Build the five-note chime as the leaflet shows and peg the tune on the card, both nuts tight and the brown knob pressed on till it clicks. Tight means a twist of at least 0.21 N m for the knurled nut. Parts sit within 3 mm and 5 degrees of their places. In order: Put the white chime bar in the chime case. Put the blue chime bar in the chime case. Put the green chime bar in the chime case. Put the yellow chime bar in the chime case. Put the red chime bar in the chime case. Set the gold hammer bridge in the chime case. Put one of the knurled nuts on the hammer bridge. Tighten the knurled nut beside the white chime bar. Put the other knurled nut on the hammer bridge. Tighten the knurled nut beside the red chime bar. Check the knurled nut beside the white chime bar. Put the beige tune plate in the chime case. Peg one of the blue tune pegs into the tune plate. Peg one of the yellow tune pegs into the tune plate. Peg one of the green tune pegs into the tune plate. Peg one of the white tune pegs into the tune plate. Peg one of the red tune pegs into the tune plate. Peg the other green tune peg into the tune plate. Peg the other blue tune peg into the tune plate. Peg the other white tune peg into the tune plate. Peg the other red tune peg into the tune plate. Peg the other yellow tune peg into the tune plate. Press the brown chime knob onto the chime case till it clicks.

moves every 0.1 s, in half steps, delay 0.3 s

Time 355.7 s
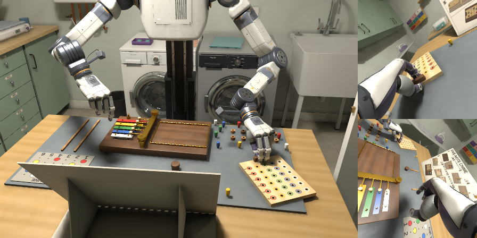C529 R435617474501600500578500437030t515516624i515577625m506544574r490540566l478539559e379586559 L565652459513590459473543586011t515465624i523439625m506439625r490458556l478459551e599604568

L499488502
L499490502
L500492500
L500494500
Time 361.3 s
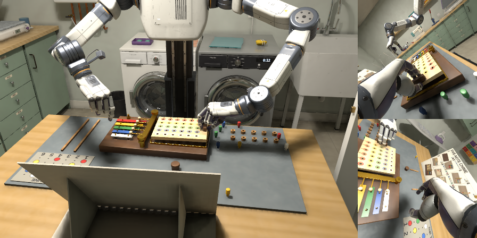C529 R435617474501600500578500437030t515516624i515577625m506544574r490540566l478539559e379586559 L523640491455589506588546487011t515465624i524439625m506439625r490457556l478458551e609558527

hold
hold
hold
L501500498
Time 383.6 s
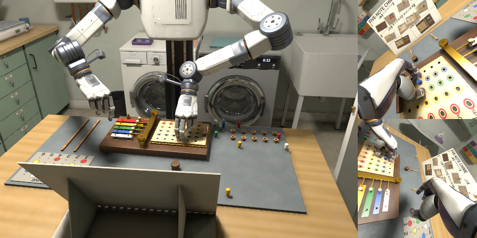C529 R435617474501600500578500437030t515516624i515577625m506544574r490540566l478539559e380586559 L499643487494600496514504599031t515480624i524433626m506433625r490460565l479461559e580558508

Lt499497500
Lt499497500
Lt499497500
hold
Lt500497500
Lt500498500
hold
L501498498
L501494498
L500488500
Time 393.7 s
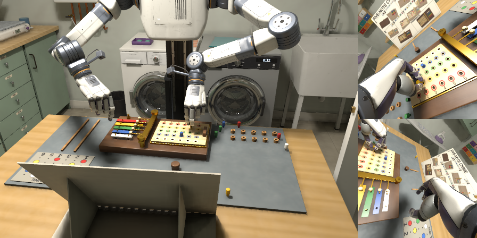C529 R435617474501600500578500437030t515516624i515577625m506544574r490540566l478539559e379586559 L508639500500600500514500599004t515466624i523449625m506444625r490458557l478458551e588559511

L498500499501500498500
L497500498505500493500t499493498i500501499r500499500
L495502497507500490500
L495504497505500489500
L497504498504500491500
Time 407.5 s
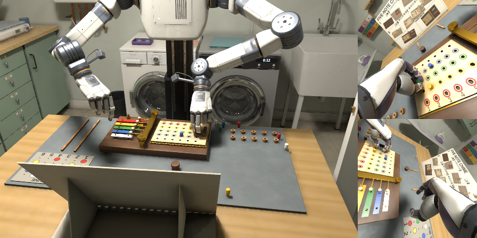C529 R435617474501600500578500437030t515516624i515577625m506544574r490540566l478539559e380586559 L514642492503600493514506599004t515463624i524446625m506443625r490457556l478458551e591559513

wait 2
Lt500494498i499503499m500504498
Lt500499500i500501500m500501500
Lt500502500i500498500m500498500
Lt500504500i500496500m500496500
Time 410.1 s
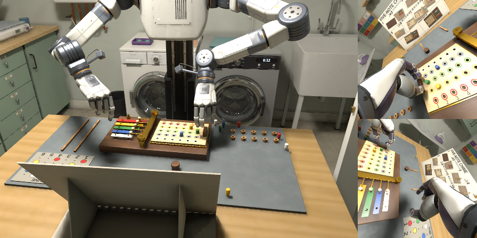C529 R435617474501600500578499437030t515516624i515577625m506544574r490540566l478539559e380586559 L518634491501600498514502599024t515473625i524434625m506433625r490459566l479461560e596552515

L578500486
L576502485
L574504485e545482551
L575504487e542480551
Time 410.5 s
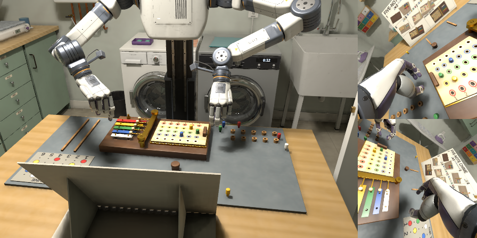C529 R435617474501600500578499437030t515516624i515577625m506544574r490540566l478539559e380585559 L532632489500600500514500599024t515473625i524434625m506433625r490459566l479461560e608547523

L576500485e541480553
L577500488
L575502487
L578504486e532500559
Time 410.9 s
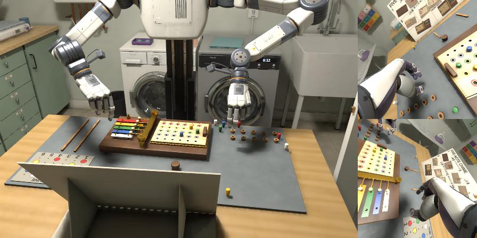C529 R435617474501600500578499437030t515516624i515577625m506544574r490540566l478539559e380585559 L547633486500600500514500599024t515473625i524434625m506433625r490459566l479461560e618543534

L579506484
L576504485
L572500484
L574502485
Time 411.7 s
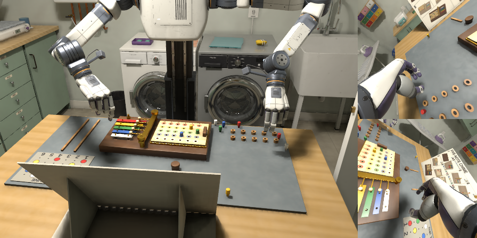C529 R435617474501600500578499437030t515516624i515577625m506544574r490540566l478539559e379586559 L576634481500600500514500599024t515473625i524434625m506433625r490459566l479461560e629541555

L544550489
L526558494
L509554497
L503546500
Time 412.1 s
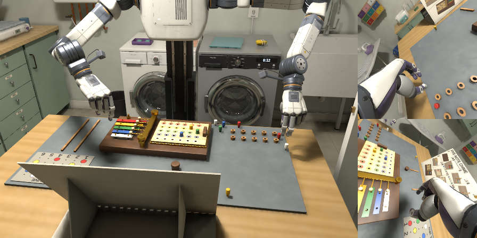C529 R435617474501600500578499437030t515516624i515577625m506544574r490540566l478539559e379586559 L591638478500600500514500599024t515473625i524434625m506433625r490459566l479461560e631541559

L500532500
L500522500
L500514500
hold
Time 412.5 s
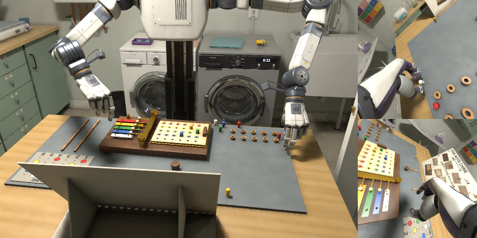C529 R435617474501600500578500437030t515516624i515577625m506544574r490540566l478539559e379586559 L593648477500600500514500599024t515473625i524434625m506433625r490459566l479461560e629544554

L500502500
hold
hold
hold
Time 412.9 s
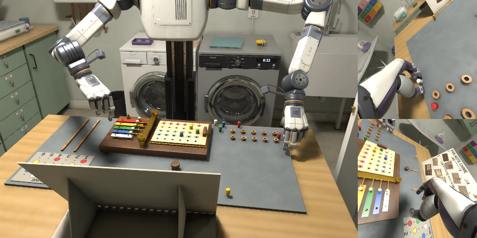C529 R435617474501600500578500437030t515516624i515577625m506544574r490540566l478539559e379586559 L593651477500600500514500599024t515473625i524434625m506433625r490459566l479461560e628546553

hold
L500498500
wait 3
L498500499t500494500i500505500m500504500
hold
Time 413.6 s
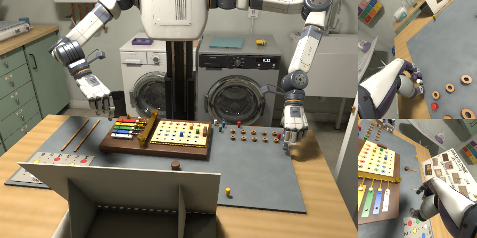C529 R435617474501600500578500437030t515516624i515577625m506544574r490540566l478539559e379586559 L593651477500600500514500599024t515473625i524434625m506433625r490459566l479461560e628546553

Li500505500m500504500
Lt500495500i500505500m500505500
Lt500495500i500505500
Lt500495500i500505500m500505500
Lt500494500i500505500m500505500
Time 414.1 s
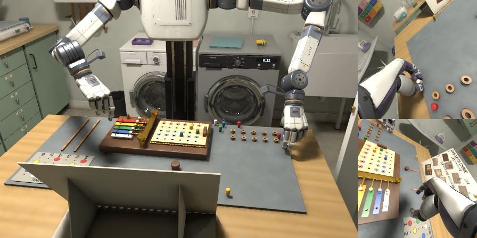C529 R435617474501600500578500437030t515516624i515577625m506544574r490540566l478539559e379586559 L593651477500600500514500599014t515467625i524439625m506437625r490459566l479461560e628546553

Lt499500499i500506500m500499500
Lt500496498i500501499m500501499
Lt500491497i499502499m500504498r500500499l500500499
Lt501487496i499502498m499507497r500500497l501500497
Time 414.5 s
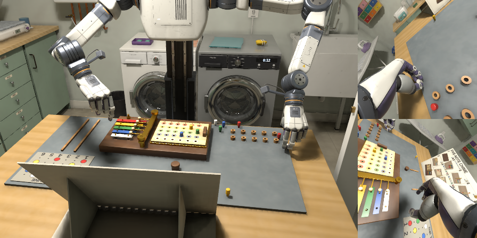C529 R435617474501600500578500437030t515516624i515577625m506544574r490540566l478539559e379586559 L593650477500600500514500599006t516464626i524444626m507442626r490459566l479461560e628546553

Lt501490497m499506498
Lr500500497l501499497
Li499504499r500500497l501500498
Ll500500498
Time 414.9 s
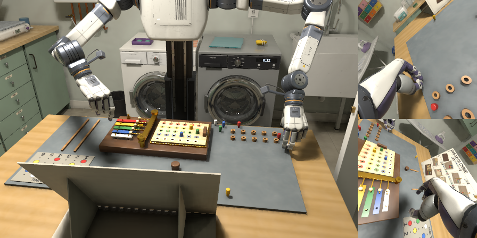C529 R435617474501600500578500437030t515516624i515577625m506544574r490540566l478539559e379586559 L593651477500600500514500599004t515462624i524445625m506441625r490459564l479461558e628546553

Lr500500497l500500498
hold
Lm500507497r500499497l500499498
hold
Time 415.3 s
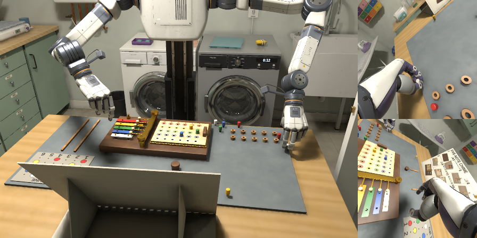C529 R435617474501600500578500437030t515516624i515577625m506544574r490540566l478539559e379586559 L593651477500600500514500599003t516462624i524446625m506441626r490460561l479461555e628546553

hold
L502496501r500499498l500499498
L502492501
L502486501
L502482501r499499499
L500472500
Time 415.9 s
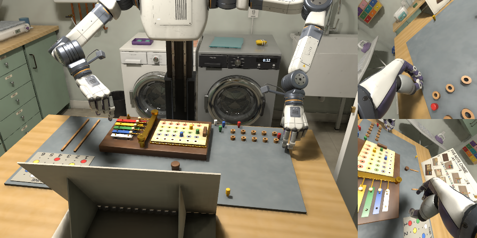C529 R435617474501600500578500437030t515516624i515577625m506544574r490540566l478539559e379586559 L593650477500600500514500599003t516462624i524446625m506441626r490458557l478459552e628546553

L497464500
L497464500
L497468500
L498462499
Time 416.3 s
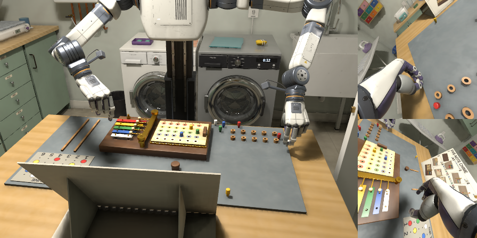C529 R435617474501600500578500437030t515516624i515577625m506544574r490540566l478539559e379586559 L593646477500600500514500599003t516462624i524446625m506441626r490457556l478459551e629544555

L491452499
L471448499
L451454500
L432472499
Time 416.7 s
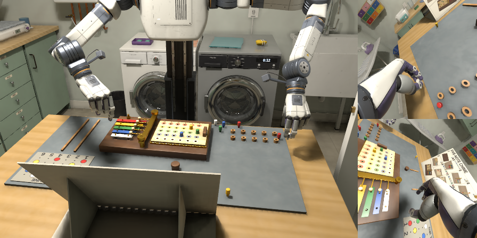C529 R435617474501600500578500437030t515516624i515577625m506544574r490540566l478539559e379586559 L593638477500600500514500599003t516462624i524446625m506441626r490457556l478459551e631542559

L421490501t499492498e487498459
L418502502
L417502500
L420502500
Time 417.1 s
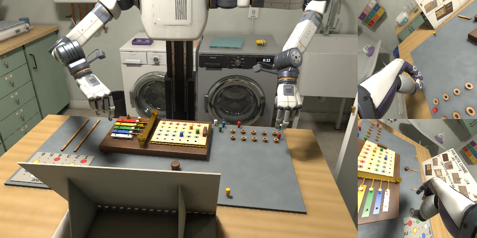C529 R435617474501600500578500437030t515516624i515577625m506544574r490540566l478539559e379586559 L582630478500600500514500599003t516462624i524446625m506441626r490457556l478459551e631541559

L420500500
L420500500
L420502503t500491497
L420502503e464508440
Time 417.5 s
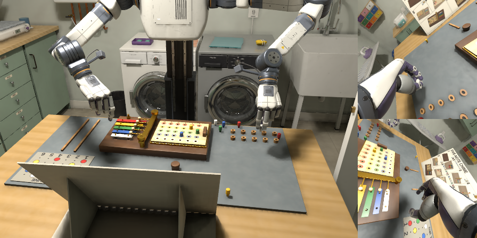C529 R435617474501600500578500437030t515516624i515577625m506544574r490540566l478539559e380586559 L566631478500600500514500599003t515462625i524446625m506441626r490457556l478459551e627541549

L418500502
L417500500t500491497m500507497
L417502500
L417502503
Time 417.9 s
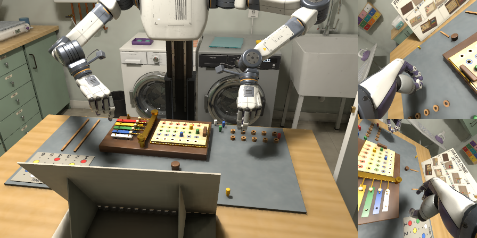C529 R435617474500600500578500437030t515516624i515577625m506544574r490540566l478539559e380586559 L552631478500600500514500599003t515462625i524446625m506441626r490457556l478459551e621544538

L416500502
L417500503e440512446
L417498500e436510448
L418500499e434512451
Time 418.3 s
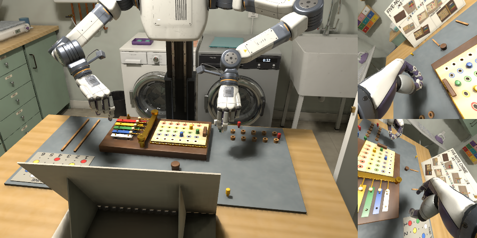C529 R435617474501600500578500437030t515516624i515577625m506544574r490540566l478539559e379586559 L535631478500600500514500599003t515462625i524446625m506441626r490457556l478459551e611547526

L420506500e430520456
L431518498e436522465
L445526498
L464530499
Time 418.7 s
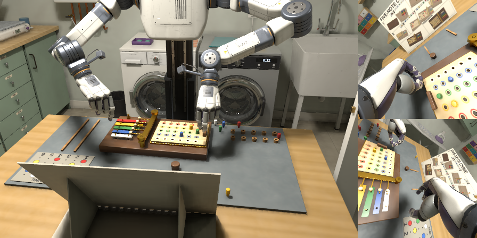C529 R435617474501600500578500437030t515516624i515577625m506544574r490540566l478539559e380586559 L518631478500600500514500599003t515462625i524446625m506441626r490457556l478459551e598550516

L479528502
L489520502
L493516503
L496508502
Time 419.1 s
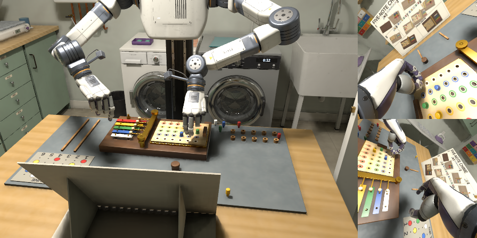C529 R435617474501600500578500437030t515516624i515577625m506544574r490540566l478539559e380585559 L507635478500600500514500599003t515462625i524446625m506441626r490457556l478459551e587555510

L496504502
Lm500508496
Lt499490497
hold
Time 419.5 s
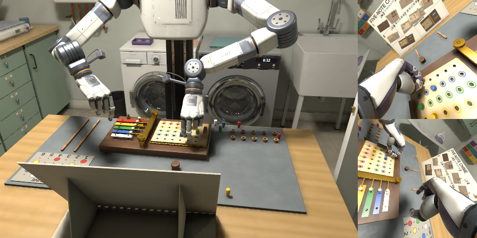C529 R435617474501600500578500437030t515516624i515577625m506544574r490540566l478539559e380585559 L505639479500600500514500599003t515462625i524446625m506441626r490457556l478459551e585557510

hold
L502502501497500498500t500489496i499503498
L499502504493500495500
L499502509489500495500
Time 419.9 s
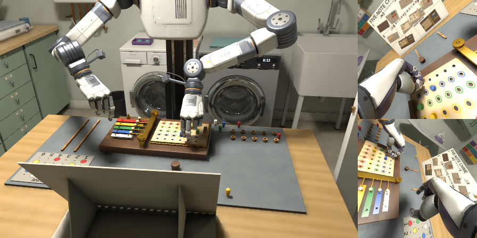C529 R435617474501600500578500437030t515516624i515577625m506544574r490540566l478539559e380585559 L505639479500600500514500599003t515462625i524446625m506442625r490457556l478459551e585558510

L499502509487500494500
L500504507489500495500
L498502503493500495500
L499502502497500498500
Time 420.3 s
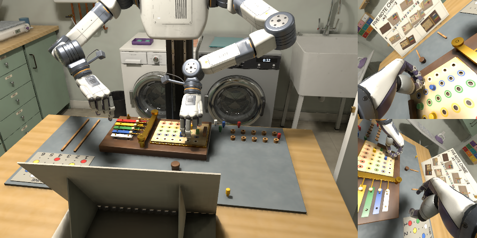C529 R435617474501600500578500437030t515516624i515577625m506544574r490540566l478539559e380585559 L505639479502600496514504599003t515462624i524446624m506442625r490457556l478459551e584559510

L500504500
L500506500
L500504500
L500504500
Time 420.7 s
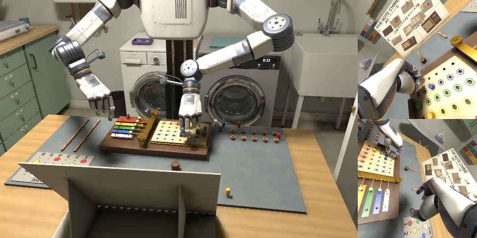C529 R435617474501600500578500437030t515516624i515577625m506544574r490540566l478539559e380585559 L505640480505599490514509599003t515462624i524446624m506442625r490457556l478459551e583560509

L500506500e497498498
L500508500e495500497
L499508502e497502498
L500508503
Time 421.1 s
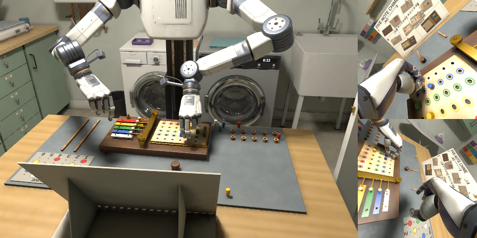C529 R435617474501600500578500437030t515516624i515577625m506544574r490540566l478539559e380585559 L505641480505599490514509599003t515462624i524446624m506442625r490457556l478459551e582561510

L502508501
hold
L500504500
hold
